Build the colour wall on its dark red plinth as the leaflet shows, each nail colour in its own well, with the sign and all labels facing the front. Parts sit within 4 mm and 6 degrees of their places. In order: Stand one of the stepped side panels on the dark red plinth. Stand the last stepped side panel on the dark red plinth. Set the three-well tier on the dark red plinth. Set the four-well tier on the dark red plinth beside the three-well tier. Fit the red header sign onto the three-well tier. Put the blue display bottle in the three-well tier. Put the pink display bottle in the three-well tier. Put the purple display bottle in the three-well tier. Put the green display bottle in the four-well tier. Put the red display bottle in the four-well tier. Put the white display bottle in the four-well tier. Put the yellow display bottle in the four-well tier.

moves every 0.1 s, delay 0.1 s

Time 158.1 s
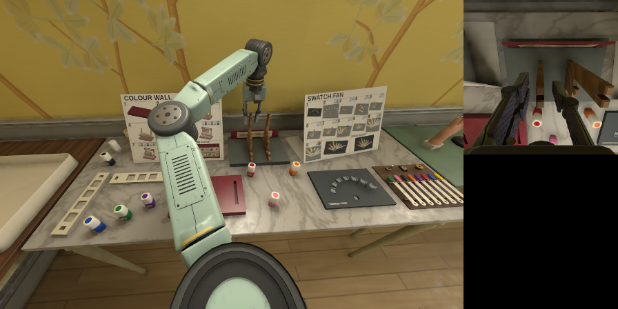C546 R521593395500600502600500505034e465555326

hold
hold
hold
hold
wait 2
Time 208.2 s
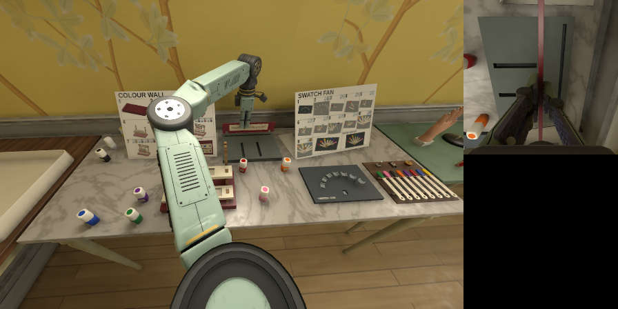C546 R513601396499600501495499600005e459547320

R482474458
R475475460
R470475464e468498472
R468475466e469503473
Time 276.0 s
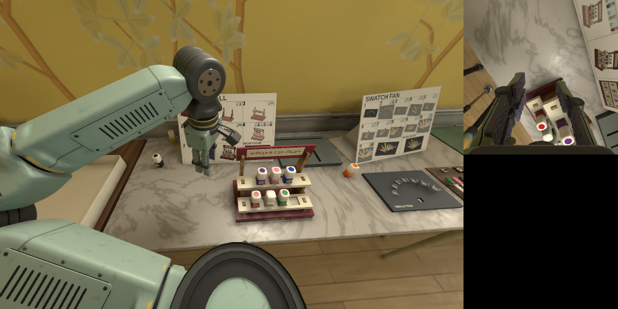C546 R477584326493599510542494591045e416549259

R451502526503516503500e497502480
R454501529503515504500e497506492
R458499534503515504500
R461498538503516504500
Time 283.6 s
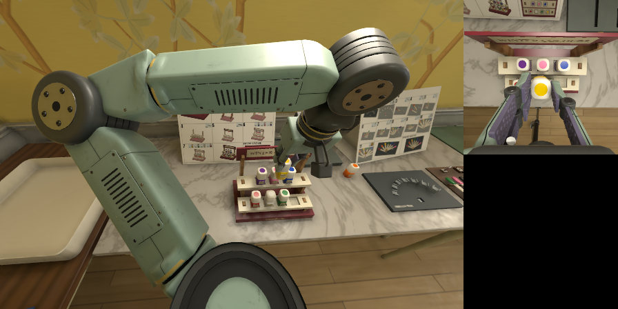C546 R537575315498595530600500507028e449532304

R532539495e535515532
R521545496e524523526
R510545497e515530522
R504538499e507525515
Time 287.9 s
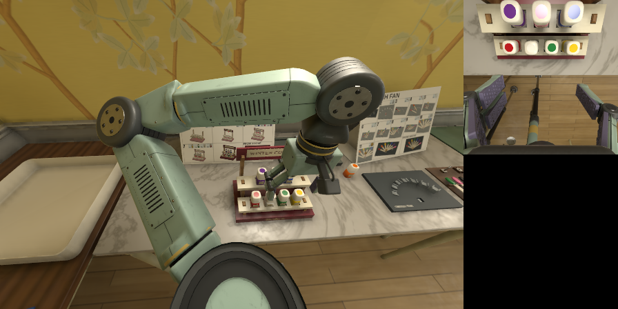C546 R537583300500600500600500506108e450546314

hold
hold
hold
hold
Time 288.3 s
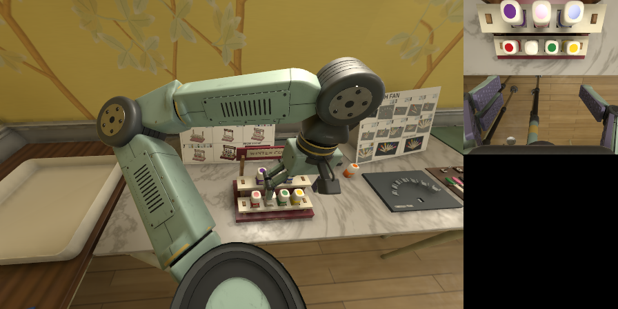C546 R537583300500600500600500506108e450546314

hold
hold
hold
hold
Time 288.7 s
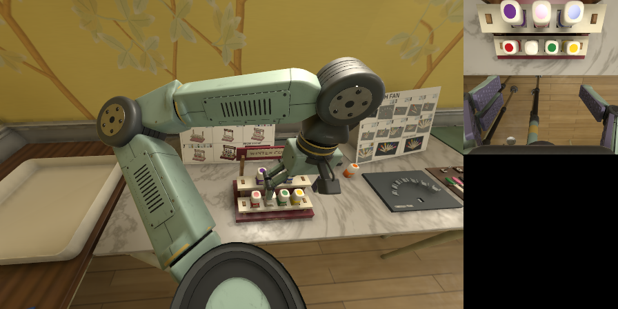C546 R537583300500600500600500506108e450546314

done
